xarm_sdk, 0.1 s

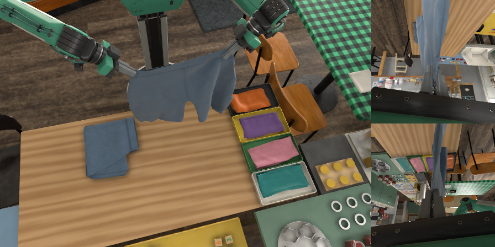R 589 -175 568, 11 66 -74, -99 1 -14, 3. L 593 166 567, 10 -67 -74, 99 -1 14, 3. Base. Camera 1132 -151 1293, -39 13 -91, 26 97 3
right.set_servo_cartesian([589.4, -175.0, 568.4, -169.2, 41.2, -83.6])
right.set_gripper_position(23)
left.set_servo_cartesian([593.3, 165.8, 567.3, 169.1, 41.5, 82.0])
left.set_gripper_position(25)
base.move(0.0, 0.0, 0.0)

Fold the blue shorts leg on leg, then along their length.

right.set_servo_cartesian([590.3, -175.8, 568.8, -169.3, 41.4, -83.3])
right.set_gripper_position(7)
left.set_servo_cartesian([594.2, 166.5, 569.2, 169.5, 41.2, 82.3])
left.set_gripper_position(0)
base.move(0.0, 0.1, 0.0)
